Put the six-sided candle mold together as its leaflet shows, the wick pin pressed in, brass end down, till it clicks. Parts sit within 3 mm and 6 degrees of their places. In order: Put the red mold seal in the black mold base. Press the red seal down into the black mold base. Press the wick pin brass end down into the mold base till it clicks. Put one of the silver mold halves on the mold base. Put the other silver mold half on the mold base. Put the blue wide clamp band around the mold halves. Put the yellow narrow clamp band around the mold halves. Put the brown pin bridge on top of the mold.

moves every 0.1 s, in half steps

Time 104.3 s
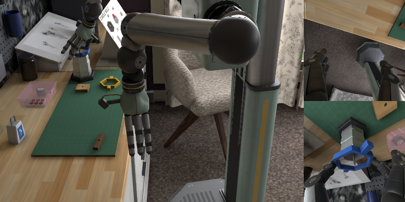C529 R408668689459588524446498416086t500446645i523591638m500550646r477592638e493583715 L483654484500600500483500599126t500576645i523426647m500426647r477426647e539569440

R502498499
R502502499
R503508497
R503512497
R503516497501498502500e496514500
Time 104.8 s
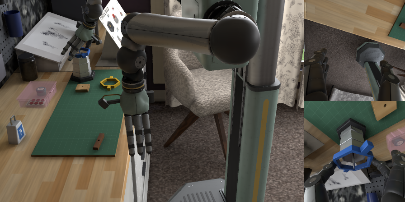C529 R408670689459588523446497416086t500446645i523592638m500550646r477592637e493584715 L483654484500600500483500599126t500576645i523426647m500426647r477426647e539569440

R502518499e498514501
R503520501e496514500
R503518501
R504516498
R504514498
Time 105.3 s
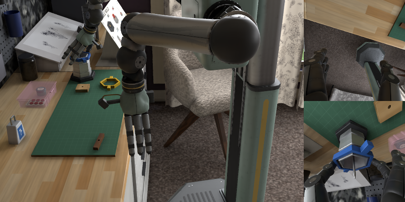C529 R408675689458588523447497415086t500446645i523592638m500550646r477592637e493587715 L483654484500600500483500599126t500576645i523426647m500426647r477426647e539569440

R502512499
R502508499
R502504499
R502502499
hold
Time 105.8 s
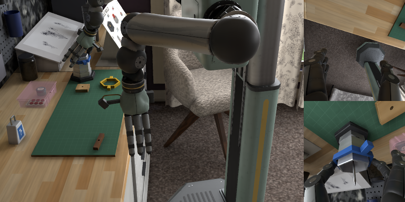C529 R408678688458588523447497415086t500446645i523592638m500550646r477592637e493587715 L483654484500600500483500599126t500576645i523426647m500426647r477426647e539569440

hold
hold
R503500501
R503502501499502498500
R503504501
R502504499
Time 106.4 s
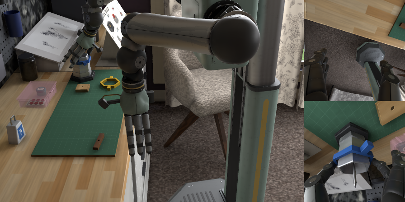C529 R408679689459588523446497416086t500446645i523592638m500550646r477592637e492587714 L483654484500600500483500599126t500576645i523426647m500426647r477426647e539569440

R502506499
R502508499
R502508499
R502508499
R502508499
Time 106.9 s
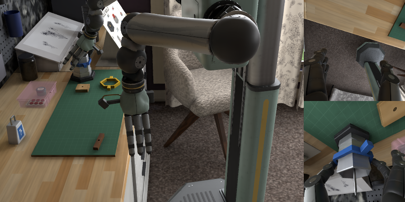C529 R408682689459588523446497416086t500446645i523592638m500550646r477592637e491588714 L483654484500600500483500599126t500576645i523426647m500426647r477426647e539569440

R502506499e497508499
R502504499e497508499
R504504500e496504500
R502502499e499504498
R502502499
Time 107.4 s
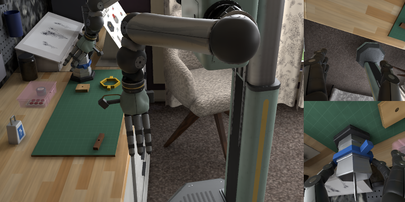C529 R408683689459588523446497416086t500446645i523592638m500550646r477592637e491590714 L483654484500600500483500599126t500576645i523426647m500426647r477426647e539569440

hold
hold
hold
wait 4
R501500497
R501502497
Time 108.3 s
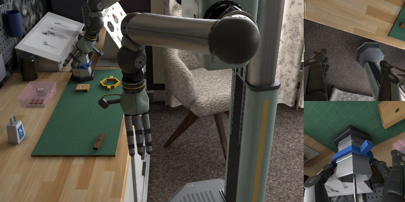C529 R408684688459588523446497416086t500446645i523592638m500549646r477592637e491590714 L483654484500600500483500599126t500576645i523426647m500426647r477426647e539569440

R502504499
R502506499
R502508499
R502510499
R502510499
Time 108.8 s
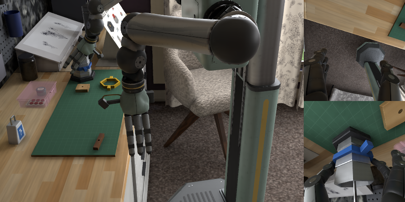C529 R408687688459588523446497416086t500446645i523592638m500549646r477592637e490591714 L483654484500600500483500599126t500576645i523426647m500426647r477426647e539569440

R502510499
R502510499i500501500m500495500
R502508499i500501499r500501499
R502506499
R504504498i500501499
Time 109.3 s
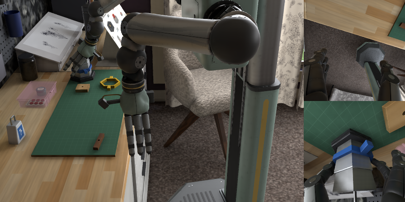C529 R408689688459588523446497416086t500446645i523592637m500549646r477592637e490591713 L483654484500600500483500599126t500576645i523426647m500426647r477426647e539569440

R504502498r500501499
R502502499
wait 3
Rt500502500m500497500
Rt500501500m500500501
Rt500499500m500501500
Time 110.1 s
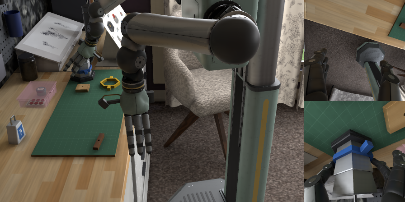C529 R408690688459588523446497416087t500445644i523594636m500550646r477593636e490592713 L483654484500600500483500599126t500576645i523426647m500426647r477426647e539569440

Rm500501500
Rt500499500m500501500
Rt500498500m500501500
Rt500495500i500501500m500505500
Rt500492500i500504497m500509500r500505497
Rt500494500i500506495r500506496
Rt500497500r500507495
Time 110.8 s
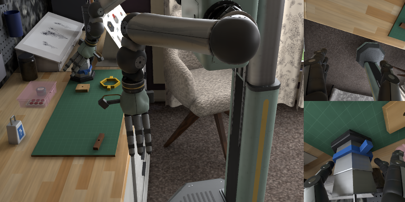C529 R408690688459588523446497416102t500439645i523596635m500558647r477597634e490592713 L483654484500600500483500599126t500576645i523426647m500426647r477426647e539569440

Ri500503497r500505496
hold
Rr500502498
hold
Ri500505496
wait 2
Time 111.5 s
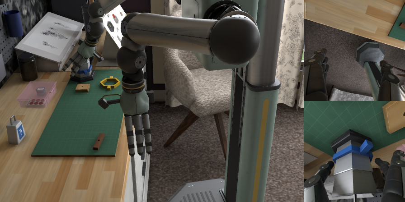C529 R408690688459588523446497416104t500438645i523597634m500560647r477602629e490592713 L483654484500600500483500599126t500576645i523426647m500426647r477426647e539569440

R504488500i500504497
R508476499i500504496
R509466496i500504496
R510458494
R521458487
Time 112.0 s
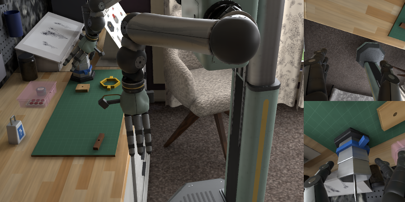C529 R410683687459588523446497416104t500438645i523601630m500560647r477602629e492590714 L483654484500600500483500599126t500576645i523426647m500426647r477426647e539569440

R531464481
R536476477
R541486474
R545494473
R546496470500504500500
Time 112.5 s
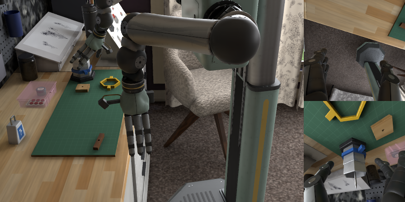C529 R421678680459588523446497416104t500438645i523602629m500560647r477602629e496590716 L483654484500600500483500599126t500576645i523426647m500426647r477426647e539569440

R546500470499510498500e481490491
R543502469498516496500t500502500m500498500
R541504472498520496500t500503501m500496501
R538508476496524495500t500508501i500497503m500489501r500497503
R535510479496526495500t500501500i500501500m500499500r500501500
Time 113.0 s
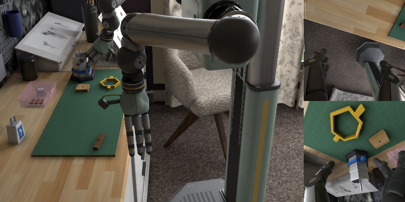C529 R432679673466590527432496427094t500442645i523601630m500554647r477602630e489588713 L483654484500600500483500599126t500576645i523426647m500426647r477426647e539569440

R535510481496526495500t500505501i500499501m500493501r500499501
R535510481496524495500t500498500i500501499m500504499r500501499e466486475
R533510480496524495500t500499500i500501499e464478471
R533514480497524497500m500505499e464484470
R531520481497524497500e467490473
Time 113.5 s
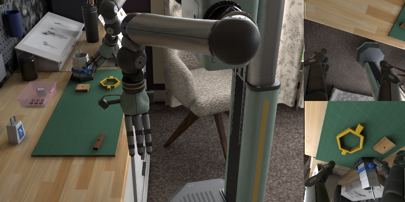C529 R441683668476592531417497445098t500441645i523601631m500557647r477601631e481585706 L483654484500600500483500599126t500576645i523426647m500426647r477426647e539569440

R522530486497518497500e470494474
R514538492498510496500e473504477
R507538497e484514487
R502532499e491516493
R503524501e493510494
